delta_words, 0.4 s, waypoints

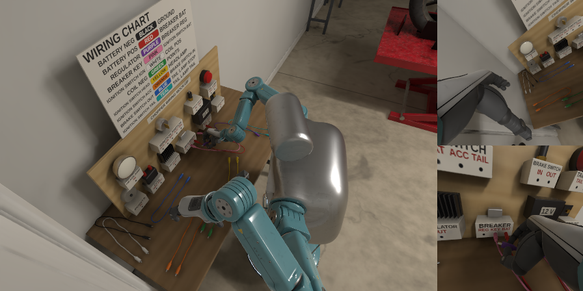R -138 1035 839, -55 82 -16, -45 -13 88, 2, tips 18 33 107, 19 56 109, 6 45 65. L -95 644 266, 0 100 0, 97 0 -25, 96, tips 15 12 123, 21 -106 124, 4 -106 125. Base. Camera 1927, -5 78 62, 100 6 0

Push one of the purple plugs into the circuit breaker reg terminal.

R left 14 down 8 near 12 tipaway 5 cw 15 tipright 1 close 2t501504497i501495497m500500499 L right 0 B500500500
